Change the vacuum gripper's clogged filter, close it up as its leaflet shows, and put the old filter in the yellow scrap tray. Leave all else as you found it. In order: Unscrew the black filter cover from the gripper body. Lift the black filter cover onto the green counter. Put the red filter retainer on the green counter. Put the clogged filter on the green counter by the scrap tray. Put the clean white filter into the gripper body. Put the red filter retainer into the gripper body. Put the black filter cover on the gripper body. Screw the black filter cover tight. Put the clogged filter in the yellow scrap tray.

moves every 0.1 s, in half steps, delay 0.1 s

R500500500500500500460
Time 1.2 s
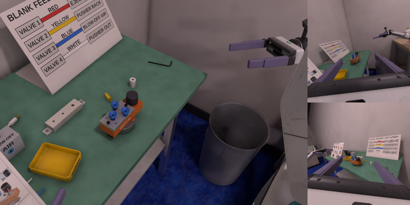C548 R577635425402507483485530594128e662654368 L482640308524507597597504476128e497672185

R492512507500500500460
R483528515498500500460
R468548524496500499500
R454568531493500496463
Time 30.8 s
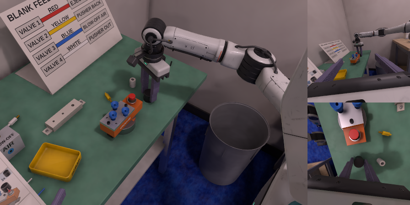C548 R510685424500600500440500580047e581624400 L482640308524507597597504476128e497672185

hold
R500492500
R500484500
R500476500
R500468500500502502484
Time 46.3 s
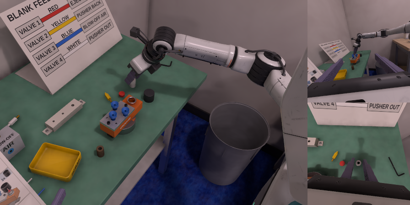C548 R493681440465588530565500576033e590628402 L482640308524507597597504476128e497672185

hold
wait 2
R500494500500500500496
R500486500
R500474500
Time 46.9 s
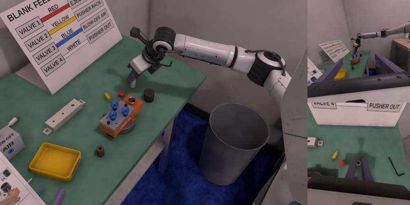C548 R493681440465588530565500576020e590628402 L482640308524507597597504476128e497672185

R501466496
R501460484
R503456468
R505454448500498500500e514478503
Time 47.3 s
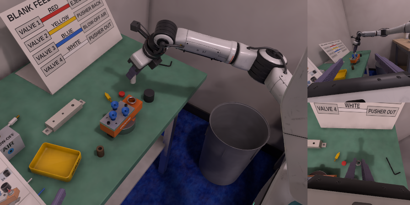C548 R493673438465588531565500576020e590625403 L482640308524507597597504476128e497672185

R507454430e509474504
R505456419
R503458417498498498500
R499462418
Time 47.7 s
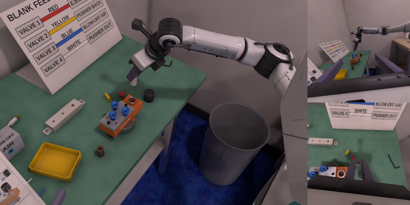C548 R494663422464588531564500576020e592620403 L482640308524507597597504476128e497673185

R498472424
R498492442
R498508463
R497518483
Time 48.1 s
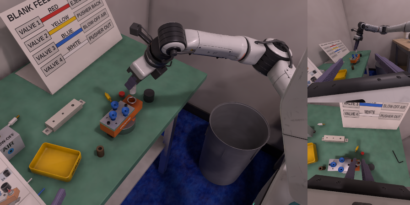C548 R494658408464588530564500577020e589619403 L482640308524507597597504476128e497673185

R499518496
R500514500
R500510500
hold
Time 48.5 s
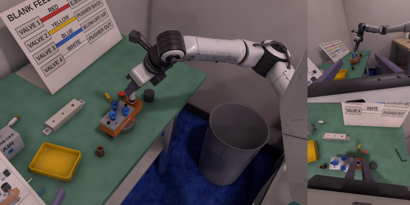C548 R494662407464589530564500577020e589620403 L482640308524507597597504476128e497673185

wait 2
R500500500
R498502500
R498506500
R500508500
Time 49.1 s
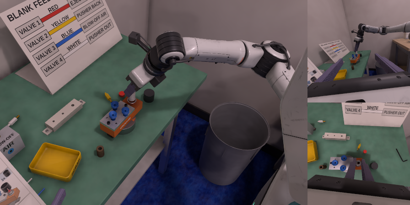C548 R494663406464589530564500577020e589620403 L482640308524507597597504476128e497673185

R500510500
R500510500
R500510500
R500510500
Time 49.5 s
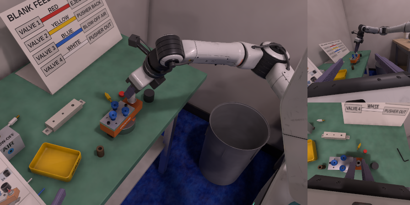C548 R494665406464589530564500577020e589621403 L482640308524507597597504476128e497673185

R500510500
R500510500
R500510500
R500510500
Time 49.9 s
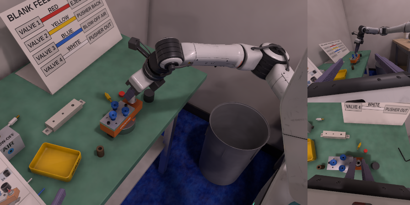C548 R494667406464589530564500577020e590622403 L482640308524507597597504476128e497673185

R500510500
R500510500
R500508500
hold
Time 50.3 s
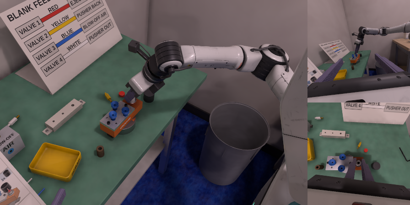C548 R494669406464589530564500577020e590623403 L482640308524507597597504476128e497673185

R500502500
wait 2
R500502500500498500510
hold
R500502500500500500500
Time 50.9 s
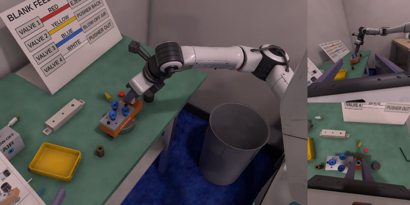C548 R494670406464588530563500578030e590623403 L482640308524507597597504476128e497673185

hold
R500496500
R500492500
R500484500
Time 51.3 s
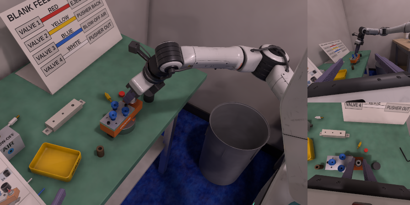C548 R494669407464588530563500577030e590623403 L482640308524507597597504476128e497673185

R500478500
R496476507500500500514
R488480520
R478498538500502502500
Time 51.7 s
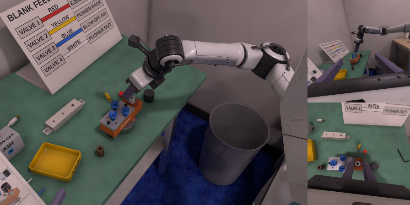C548 R493665408464588530563500577030e590622403 L482640308524507597597504476128e497673185

R469520557500504502500
R469536567498508500500
R472542566498510498500
R477542552500508498500
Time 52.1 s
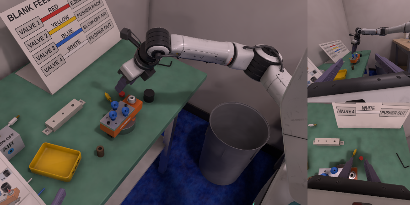C548 R487670420466589530567501574044e585623402 L482640308524507597597504476128e497673185

R485540532500506498500
R495530513
R499514506
hold
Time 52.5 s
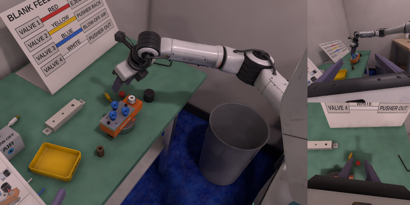C548 R484677426468590531569500572044e580626400 L482640308524507597597504476128e497673185

hold
hold
R500512500
R500526500500502500490
R500532500
